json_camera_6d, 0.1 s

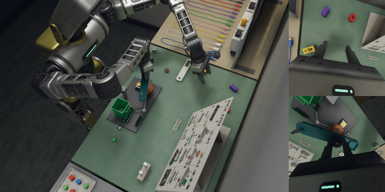R 2 -103 1320, 7 53 85, -43 -75 50, 31. L 299 -93 1340, 40 63 67, -47 76 -44, 59. Base. Camera 1231, -7 -53 -85
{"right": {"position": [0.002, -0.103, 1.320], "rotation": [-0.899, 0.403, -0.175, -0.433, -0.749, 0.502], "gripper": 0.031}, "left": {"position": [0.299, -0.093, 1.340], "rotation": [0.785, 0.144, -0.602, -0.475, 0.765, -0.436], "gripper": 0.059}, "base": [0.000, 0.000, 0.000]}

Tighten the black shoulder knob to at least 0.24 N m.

{"right": {"position": [0.004, -0.104, 1.320], "rotation": [-0.997, 0.011, 0.077, 0.031, -0.850, 0.527], "gripper": 0.001}, "left": {"position": [0.299, -0.094, 1.340], "rotation": [0.785, 0.144, -0.602, -0.475, 0.765, -0.436], "gripper": 0.059}, "base": [0.000, 0.000, 0.000]}
